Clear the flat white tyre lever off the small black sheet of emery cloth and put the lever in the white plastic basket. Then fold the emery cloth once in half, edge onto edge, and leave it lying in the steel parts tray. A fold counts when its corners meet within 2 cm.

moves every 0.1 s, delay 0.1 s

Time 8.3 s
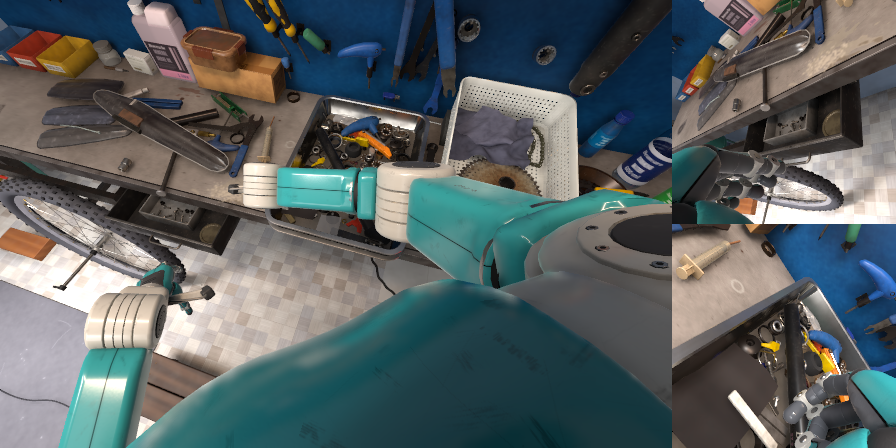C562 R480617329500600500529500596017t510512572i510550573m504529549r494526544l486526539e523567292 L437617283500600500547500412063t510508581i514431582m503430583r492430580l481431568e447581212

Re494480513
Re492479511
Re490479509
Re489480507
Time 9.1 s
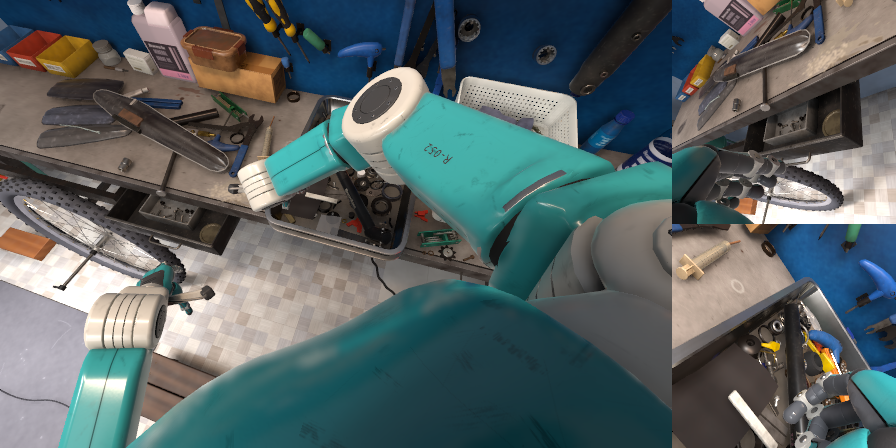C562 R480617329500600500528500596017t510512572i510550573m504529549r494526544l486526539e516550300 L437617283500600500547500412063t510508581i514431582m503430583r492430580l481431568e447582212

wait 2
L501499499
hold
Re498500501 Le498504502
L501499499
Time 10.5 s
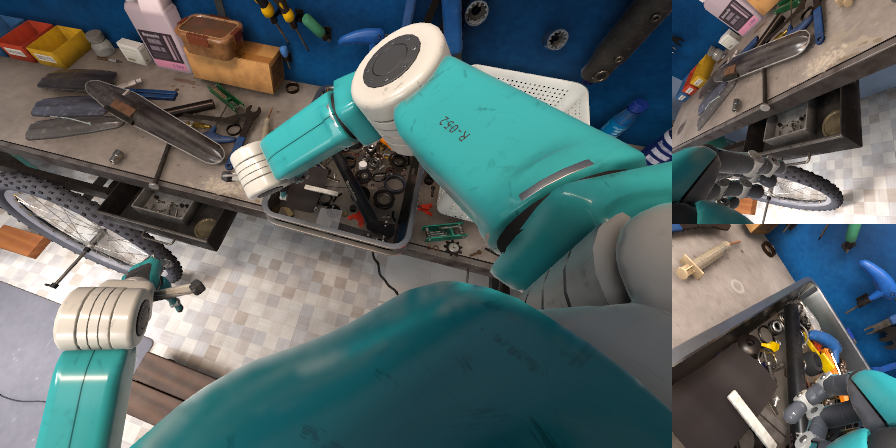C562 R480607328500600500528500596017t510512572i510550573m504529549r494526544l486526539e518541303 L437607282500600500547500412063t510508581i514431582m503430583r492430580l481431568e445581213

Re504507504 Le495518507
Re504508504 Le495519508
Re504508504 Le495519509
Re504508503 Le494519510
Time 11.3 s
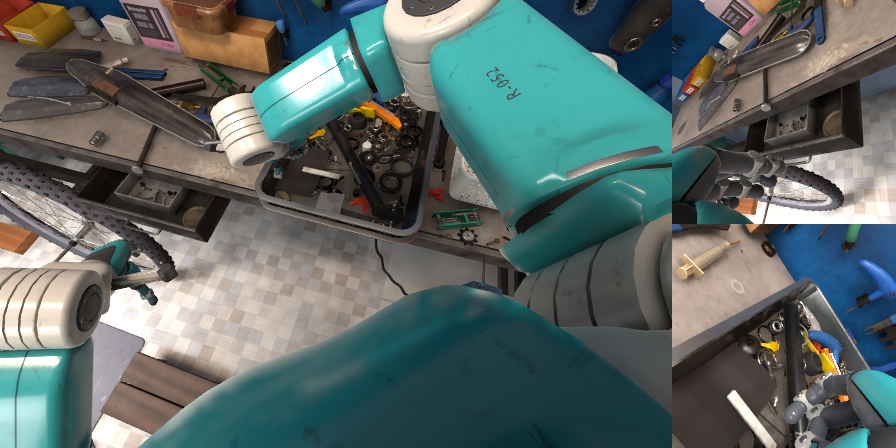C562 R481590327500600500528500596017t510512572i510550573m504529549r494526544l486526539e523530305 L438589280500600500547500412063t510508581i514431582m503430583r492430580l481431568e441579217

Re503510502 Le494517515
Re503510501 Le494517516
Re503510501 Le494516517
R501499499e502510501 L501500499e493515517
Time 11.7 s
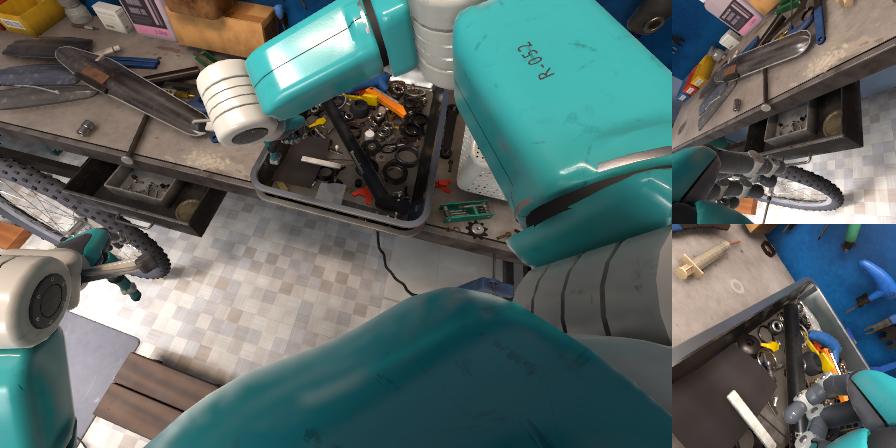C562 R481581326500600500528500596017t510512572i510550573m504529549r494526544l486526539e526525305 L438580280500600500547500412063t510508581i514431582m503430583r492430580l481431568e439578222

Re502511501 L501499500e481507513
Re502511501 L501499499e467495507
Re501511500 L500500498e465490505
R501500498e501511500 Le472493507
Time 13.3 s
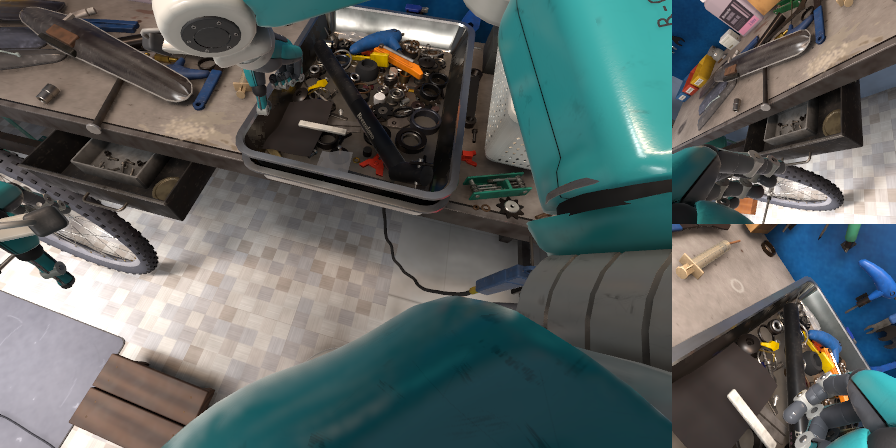C562 R483558323500600500528500596017t510512572i510550573m504529549r494526544l486526539e531514302 L440557277500600500547500412063t510508581i514431582m503430583r492430580l481431568e419553229

R505506503
R509512506500501500500
R516520511
R522526517
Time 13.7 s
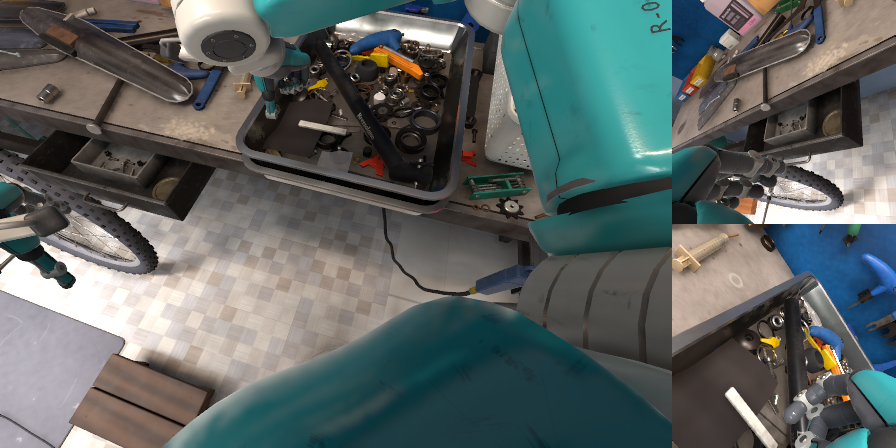C562 R485561325500600500529500596017t510512572i510550573m504529549r494526544l486526539e532515303 L440558277500600500547500412063t510508581i514431582m503430583r492430580l481431568e419553229

R525531520
R525532520
R522528517
R517522512500501500500
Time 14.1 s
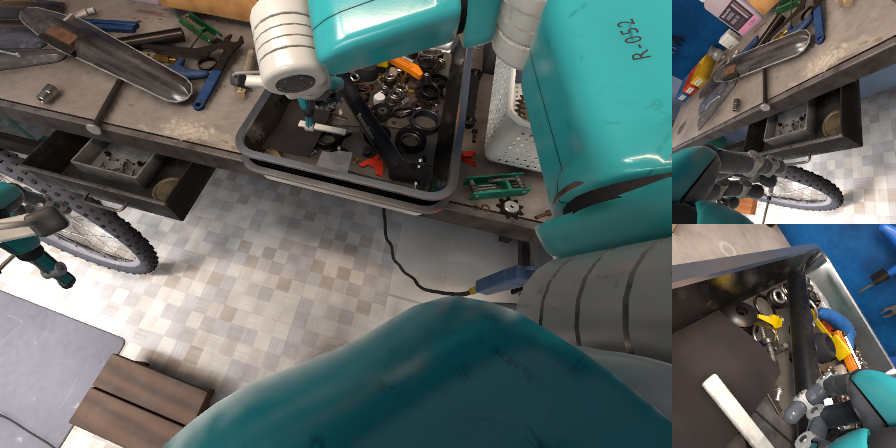C562 R495574333500600500529500596017t510512572i510550573m504529549r494526544l486526539e539522304 L440558277500600500547500412063t510508581i514431582m503430583r492430580l481431568e419553229

R511518507
R506515504
R502514501e495505501
R501513499
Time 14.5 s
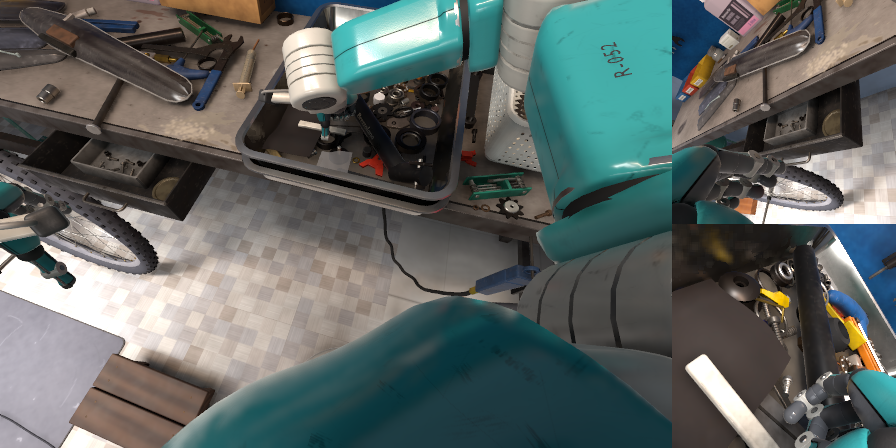C562 R500582337500600500530500595017t510512572i510550573m504529549r494526544l486526539e542527304 L440558277500600500547500412063t510508581i514431582m503430583r492430580l481431568e419553229

R500507499
R501502499
hold
Rt501505500i500495500
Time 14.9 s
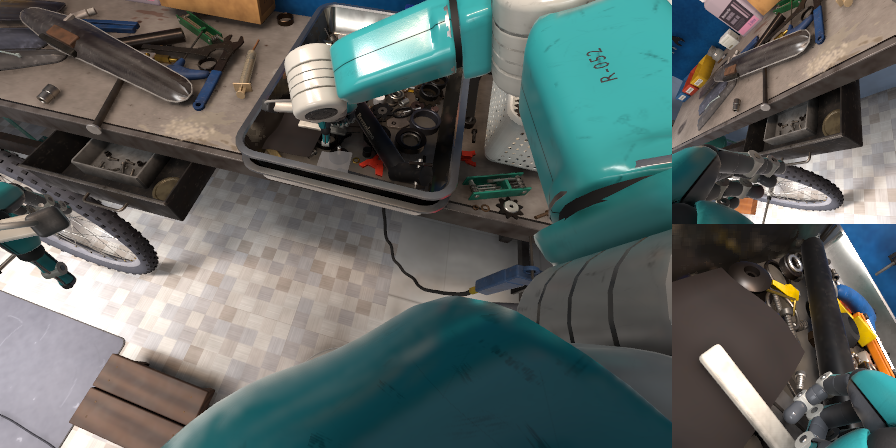C562 R500585337500600500530500595017t510513572i510550573m504529549r494526544l486526539e541528305 L440558277500600500547500412063t510508581i514431582m503430583r492430580l481431568e419553229

Rt501506500
Ri501495500
Ri501495500
Ri500495500
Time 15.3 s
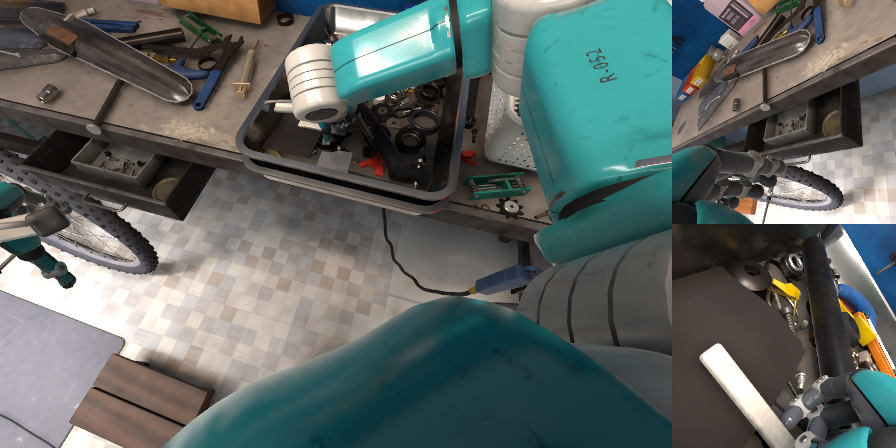C562 R500585337500600500530500595009t511518572i511545573m504529549r494526544l486526539e541528305 L440558277500600500547500412063t510508581i514431582m503430583r492430580l481431568e419553229

Ri500495500
Rt500502500i500495500
Rt500503500i500495500
Rt500504500i500499500
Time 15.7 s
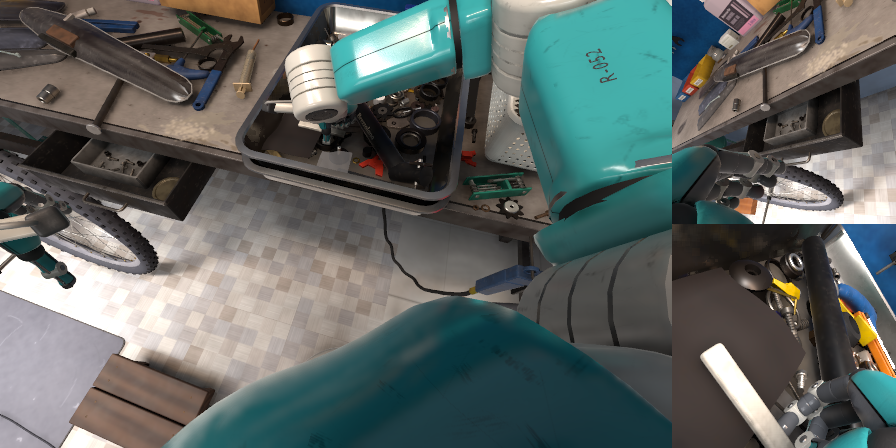C562 R500585337500600500530500595005t511519572i512539573m504529549r494526544l486526539e541528304 L440558277500600500547500412063t510508581i514431582m503430583r492430580l481431568e419553229

Rt500501500i500498499
Rt501504498i501495497m500500499r500500499l500500499
Rt501507497i502491495m500500498r500500498l500500498
Rt501508496
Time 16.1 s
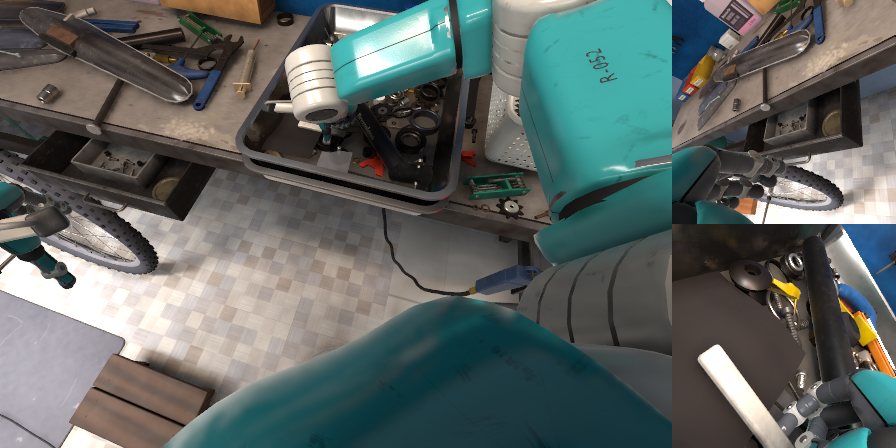C562 R500585337500600500530500595004t511520572i512538573m504529548r494526543l486526539e541528305 L440558277500600500547500412063t510508581i514431582m503430583r492430580l481431568e419553229

R500495499t501509497i502491496m500500498r500500498
R500490499m500500498r500500498l501500498
R501486499m500500498
R501483498i496492495m500500498r500500498
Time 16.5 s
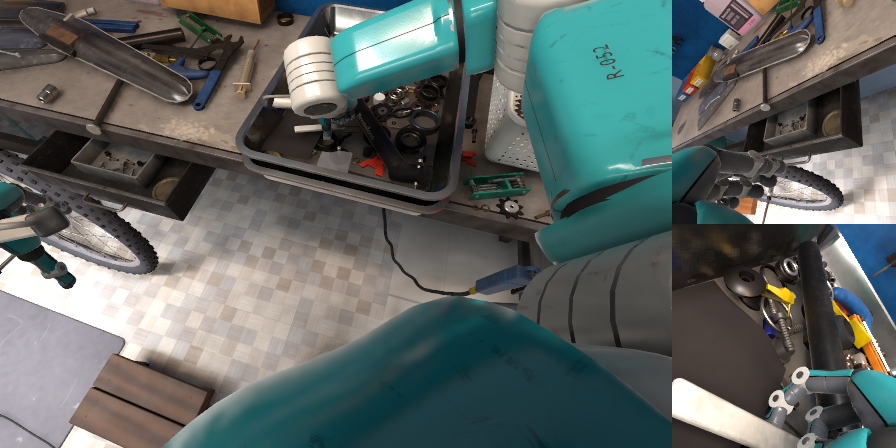C562 R500582337500600500530500595001t509521572i518536573m504529546r494526541l486526536e542526304 L440558277500600500547500412063t510508581i514431582m503430583r492430580l481431568e419553229

R500478498t504508496m500500498l500500498
R500474499
R501476499t505508496i498491494m500500498r500500498
R501482499
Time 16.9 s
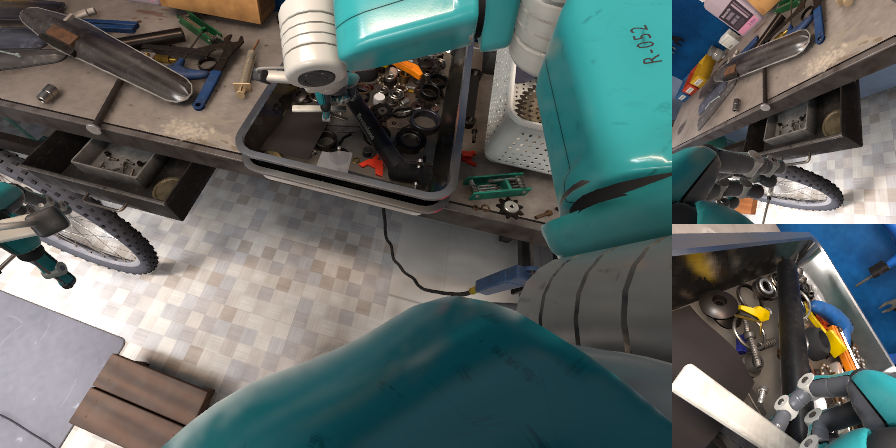C562 R500573337500600500530500595002t511521572i515537573m504529544r494526539l486526535e543523304 L440558277500600500547500412063t510508581i514431582m503430583r492430580l481431568e419553229

R501490499
Ri501492495m500501499r500501499l500501500
hold
hold
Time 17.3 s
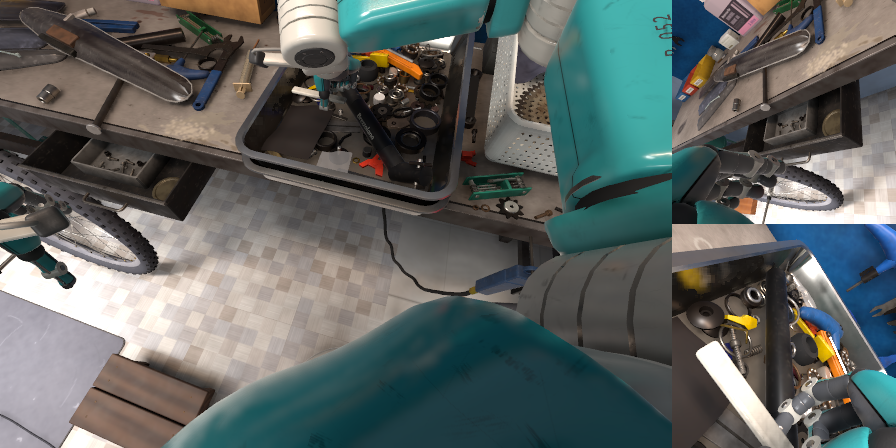C562 R500570337500600500530500595003t513521572i515537573m504529542r494527538l486526534e544521303 L440558277500600500547500412063t510508581i514431582m503430583r492430580l481431568e419553229

Ri497490494l500501499
hold
R499499498
hold
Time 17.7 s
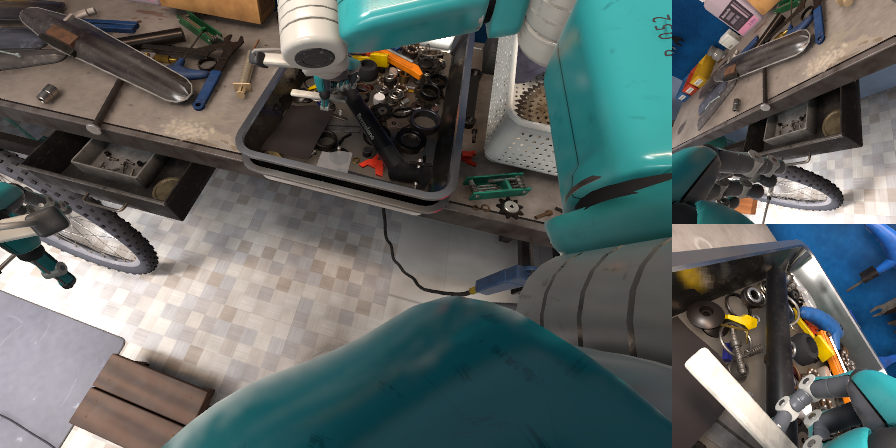C562 R500570337500600500530500595003t513521572i514537573m504530542r494527537l486527534e544521303 L440558277500600500547500412063t510508581i514431582m503430583r492430580l481431568e419553229

Ri500491495r499501500
hold
hold
R508495498
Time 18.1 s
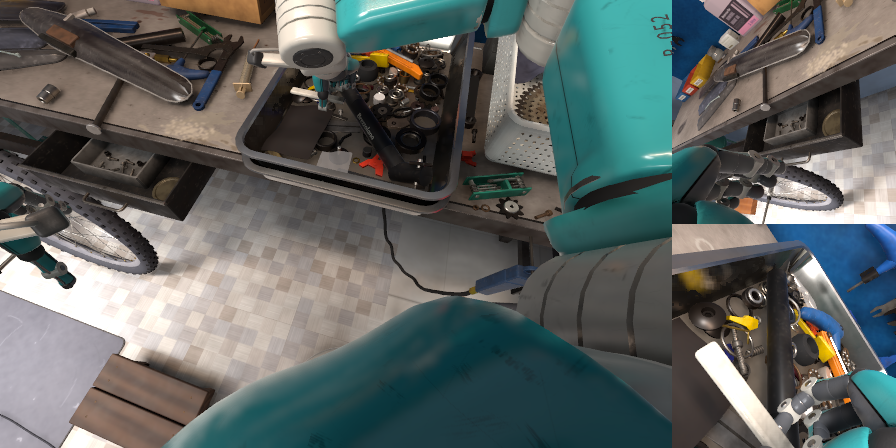C562 R499570337500600500530500595003t513521572i514537574m504530542r493528537l486527533e544521303 L440558277500600500547500412063t510508581i514431582m503430583r492430580l481431568e419553229

R516489499501500500500
R527482499502500500500e524492492
R536476499503500500500
R542472499503500499500
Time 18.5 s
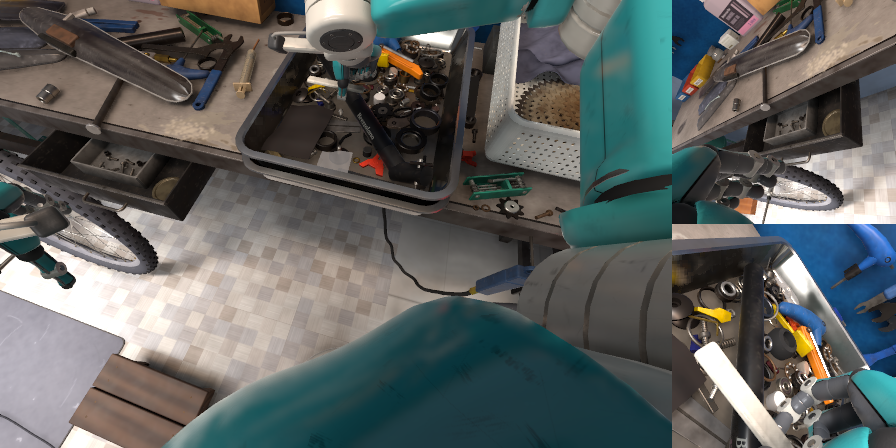C562 R510562337500600503530498595003t513521572i514537574m504530542r493528537l486527533e555518300 L440557277500600500547500412063t510508581i514431582m503430583r492430580l481431568e419553229

R544472499503500499500
R546474499503500499500
R548477499503500499500
R550481500502500499500
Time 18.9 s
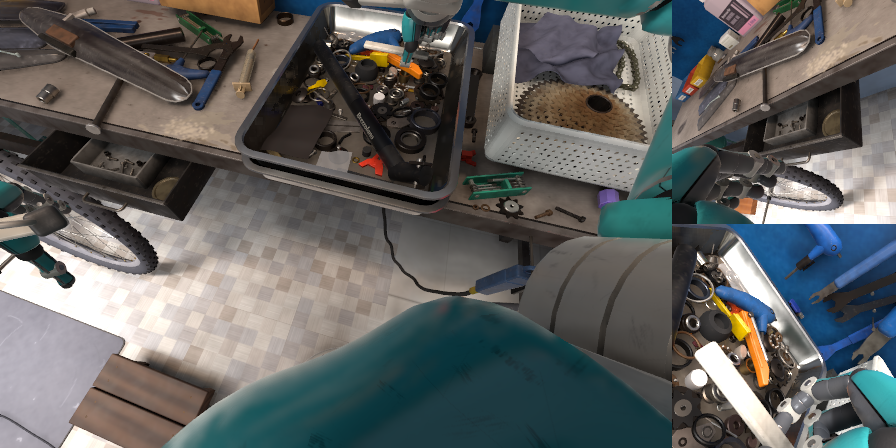C562 R527552337501600506530494595003t513521572i514537574m504530542r493528537l486527533e567520293 L440557277500600500547500412063t510508581i514431582m503430583r492430580l481431568e419553229

R551486500502500499500t501508497i500491493
R552492500
R552496499
R552499499
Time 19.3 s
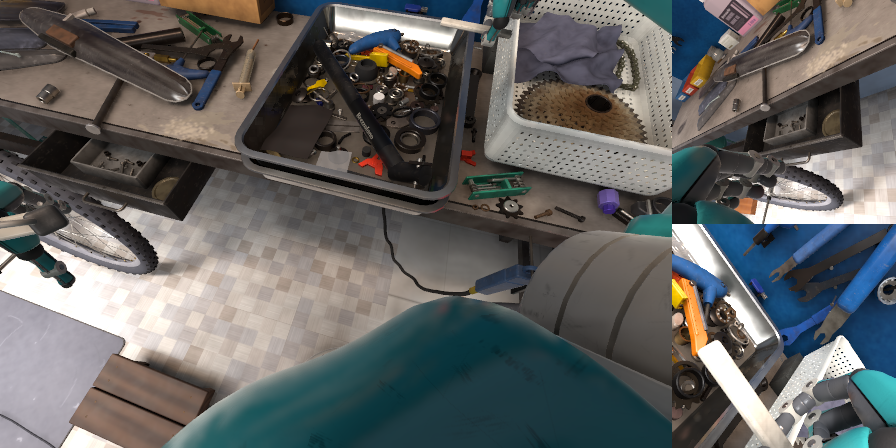C562 R549548337502600508530492595003t514520572i513537573m504530542r493528537l486527533e578529281 L440557277500600500547500412063t510508581i514431582m503430583r492430580l481431568e419553229

R552502500i501492496
R552504500e506517484
R552504499e504515487
R552504499e502511491
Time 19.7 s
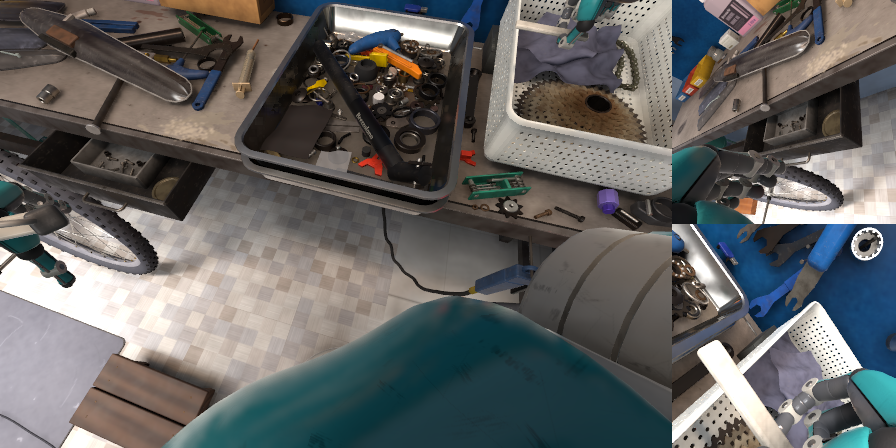C562 R571549337502600508530492595003t514520572i513537573m504530542r493528537l486527533e583537272 L440557277500600500547500412063t510508581i514431582m503430583r492430580l481431568e419553229

R552504500
R550504500
R546504499
R535502499
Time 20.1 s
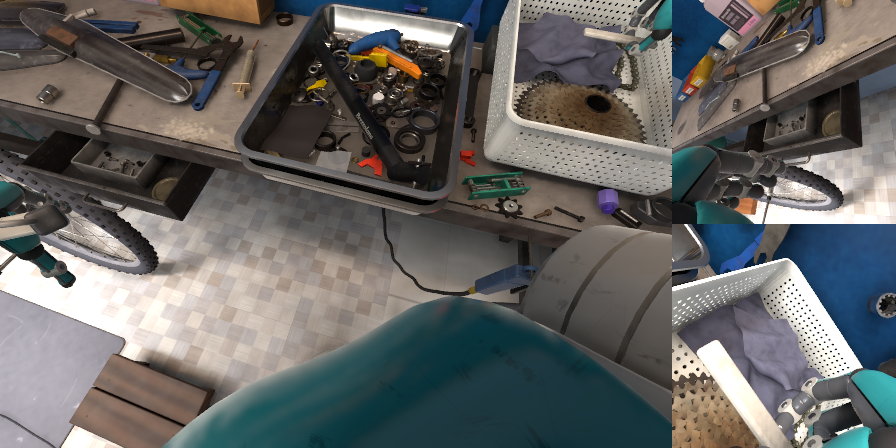C562 R594551337501600508530492595003t514520572i514537573m504530542r493528537l486527533e584540269 L440558277500600500547500412063t510508581i514431582m503430583r492430580l481431568e418553229

R523501499
R511500499
hold
hold
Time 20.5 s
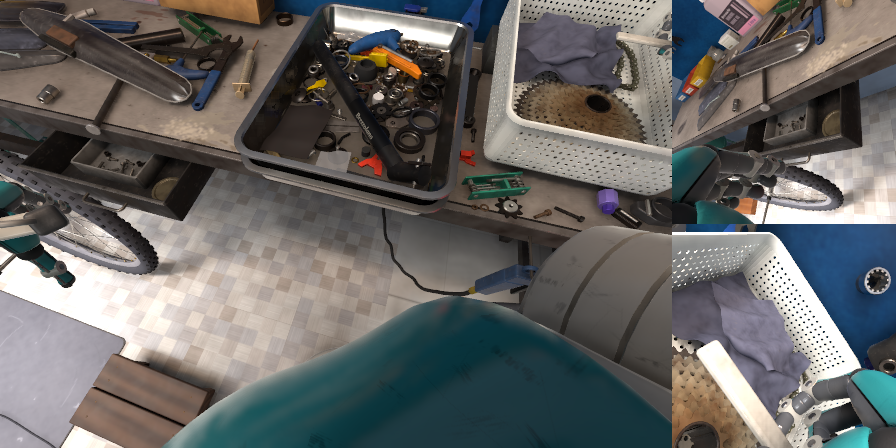C562 R602552337502600508530492595003t514520572i514537573m504530542r493528537l486527533e584539269 L440558277500600500547500412063t510508581i514431582m503430583r492430580l481431568e418553229

hold
hold
hold
R499498498
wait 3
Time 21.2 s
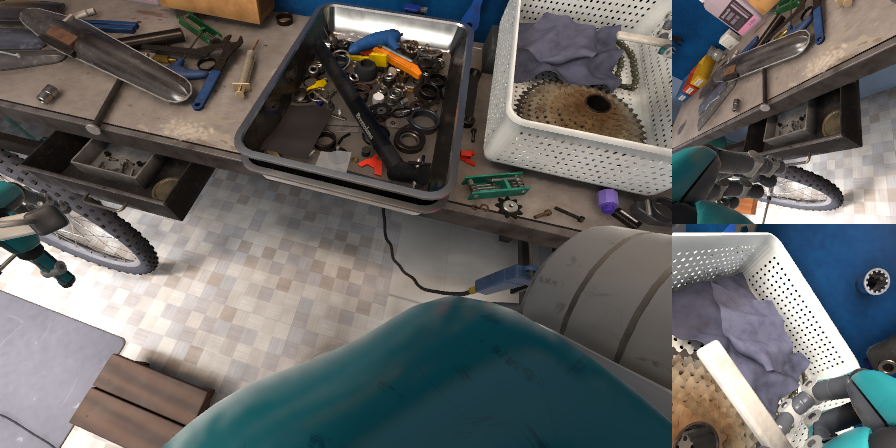C562 R602552337502600508530492595003t514520572i514537573m504530542r493528537l486527533e584539269 L440558277500600500547500412063t510508581i514431582m503430583r492430580l481431568e418553229

R501507501
R504516504
R508526507
R510534509
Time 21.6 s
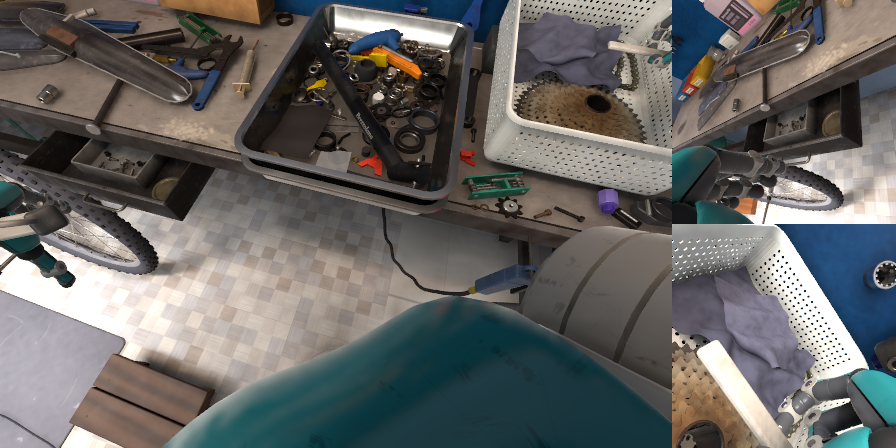C562 R603557338502600508530492595003t514520572i514537573m504530542r493528537l486527533e584539269 L440558277500600500547500412063t510508581i514431582m503430583r492430580l481431568e418553229

R509533508
R507528505t499509497i500491495e496502509
R504521502501500499500
R502517501
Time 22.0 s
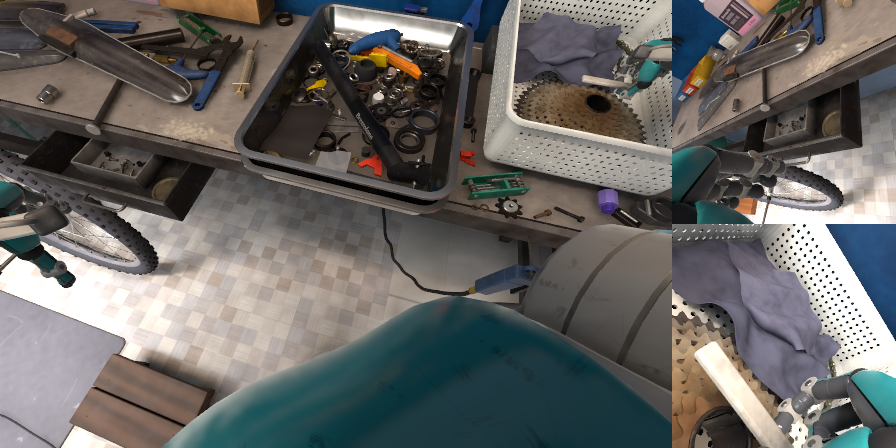C562 R607572342502600508530491595003t512520572i514537573m504530542r493528537l486527533e582540272 L440558277500600500547500412063t510508581i514431582m503430583r492430580l481431568e418553229

R501515499
R500513498t502507497i499493495
R499507498t501502499i499498499
Rt500499500i500501500
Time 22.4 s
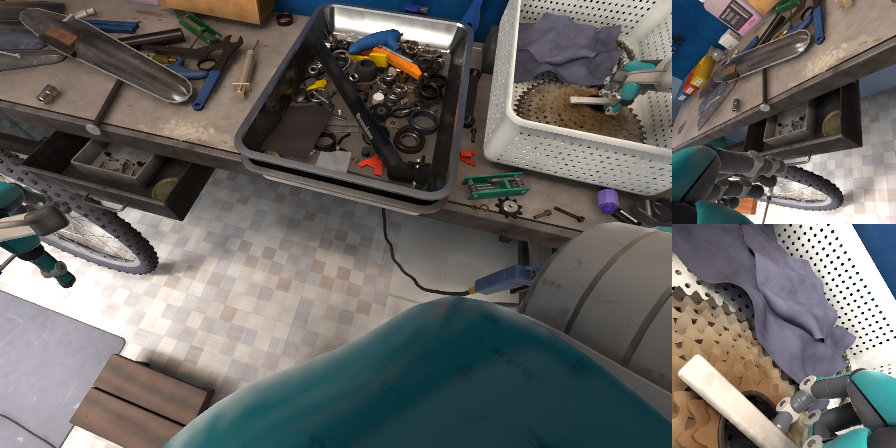C562 R608577342503600509529491595004t512520572i513537573m504530542r493528537l486527533e582540273 L440558277500600500547500412063t510508581i514431582m503430583r492430580l481431568e418553229

R499499498t500497500i501503500
Rt500495500i501505500
Rt500495500i500508500m500499503r500500501l500500502
Rt499495500i498508500m500499505r500499504l500499502
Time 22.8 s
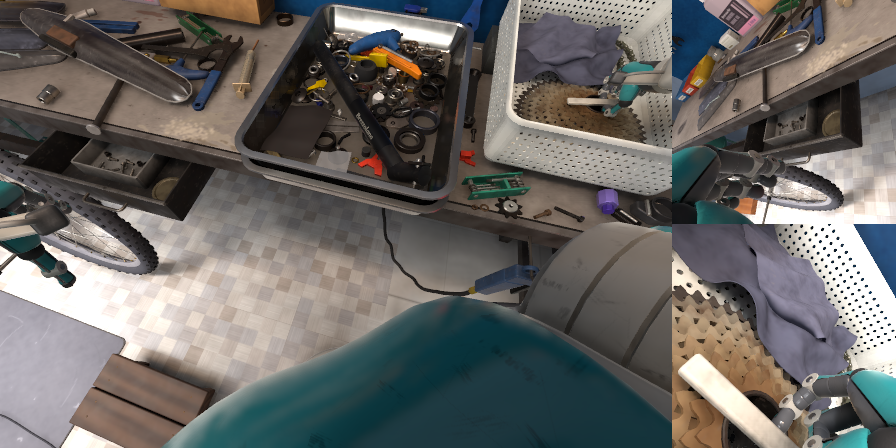C562 R608577342503600509529491595007t512517572i514540572m504530542r493528537l486527534e582540273 L440558277500600500547500412063t510508581i514431582m503430583r492430580l481431568e419553229

Ri497509501m500499505l500499504
Rt499495501i497509501m500500504r500500502
Rt499495501i496506501r500500501
Rt500501500i499500500m500500502r500499503l501499502
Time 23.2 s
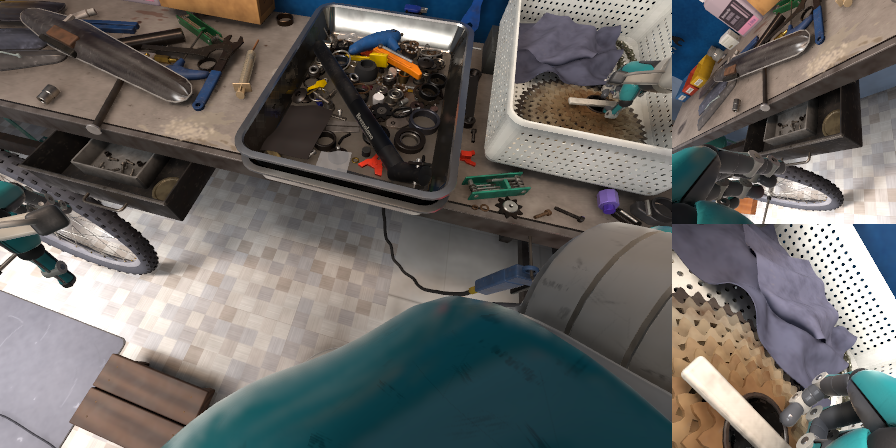C562 R608577343503600509529491595015t511514572i511547572m504529548r493527541l485526537e582540273 L440558277500600500547500412063t510508581i514431582m503430583r492430580l481431568e419553229

Rt500507499i500494499m500501500r500499502l501500501
Rt501510498i502490498m500500498r500500499l500500499
Rt501509498l500500498
Rt501505499i501496499m500500498
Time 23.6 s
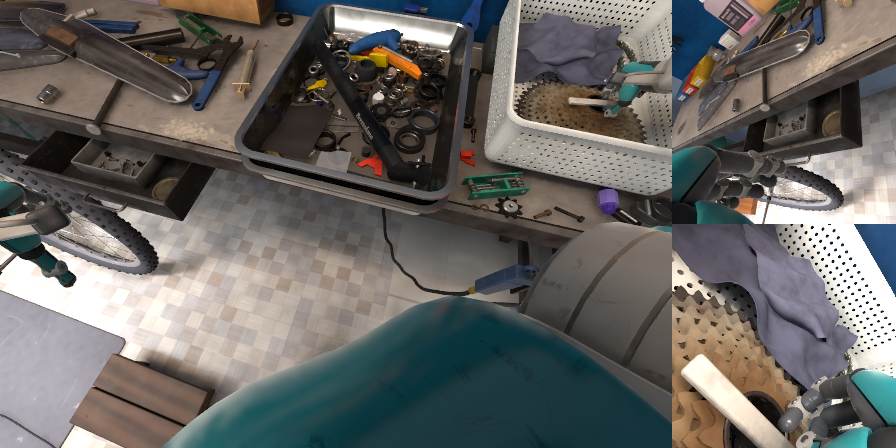C562 R608577342503600509529491595005t511520571i512541571m504529547r493527542l486526538e582540273 L440558277500600500547500412063t510508581i514431582m503430583r492430580l481431568e419553229

Rt500496501i499506503m500500502r500499502l500500501
R499497498t500493502i498507503
R499490498i498508503l500500502
R500480498t500495501i498509501r500500501
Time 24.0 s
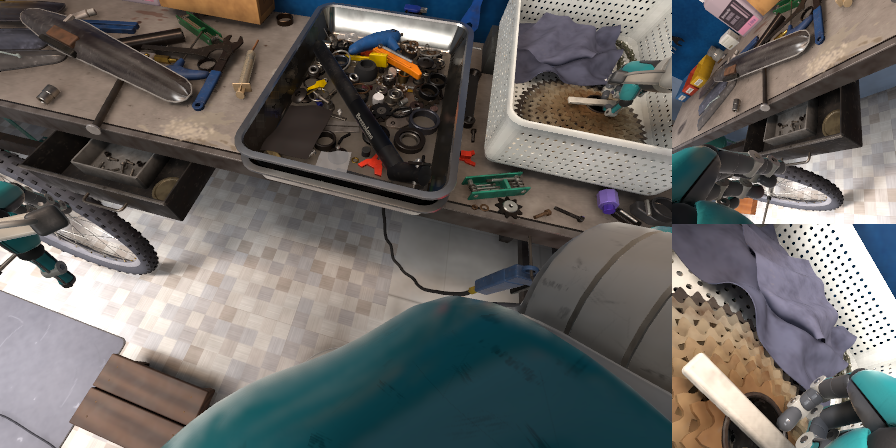C562 R608576342503600509529491595012t511516572i511546574m504529549r493526543l485526538e582540273 L440558277500600500547500412063t510508581i514431582m503430583r492430580l481431568e418553229

R500466498t499498500i499503499
R498455498t499497500i500502499
R493449497
R485449497t500496500i500502500
